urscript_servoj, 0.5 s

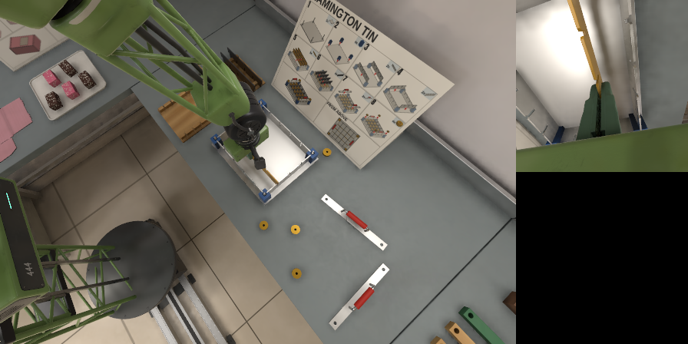R joints 8 48 112 1 20 -105, 799 -103 905, 0 0 -100, -99 -11 0, 2. Torso joints 755. Base. Camera 707 -361 1556, 12 30 -95, 83 -56 -7
servoj([0.1392, 0.8372, 1.9521, 0.0099, 0.3526, -1.8268])
rq_move(250)
set_torso([0.755])
set_base([0.000, 0.000, 0.0000])

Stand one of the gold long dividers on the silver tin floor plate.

servoj([0.1392, 0.8511, 1.9520, 0.0102, 0.3383, -1.8270])
rq_move(255)
